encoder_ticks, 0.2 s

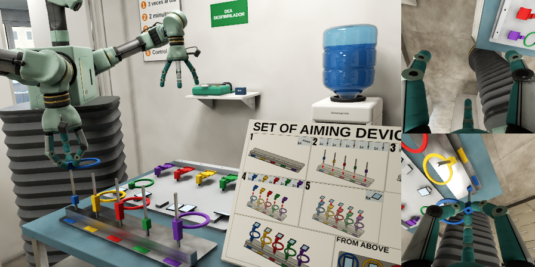R joints 65 124 -77 137 -106 85 -2, 153 -478 163, 2 10 -100, -98 17 0, 14, tips 0 -15 146, 12 7 145, -14 8 146. L joints 110 23 -89 101 -109 116 -49, 448 64 307, 0 0 -100, 0 -100 0, 142, tips 0 82 147, 71 -41 147, -71 -41 147. Torso joints 426. Base. Camera 455 -1375 407, 4 98 -21, 100 -6 -6
2786,3461,1169,3611,840,3018,2026,14,0,-15,146,12,7,145,-14,8,146,3303,2310,1031,3201,811,3369,1485,142,0,82,147,71,-41,147,-71,-41,147,426,0,0,2048

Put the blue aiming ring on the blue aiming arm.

2786,3459,1161,3613,836,3010,2032,0,0,-8,143,6,3,142,-6,2,142,3303,2310,1031,3201,811,3369,1485,142,0,82,147,71,-41,147,-71,-41,147,426,0,0,2048
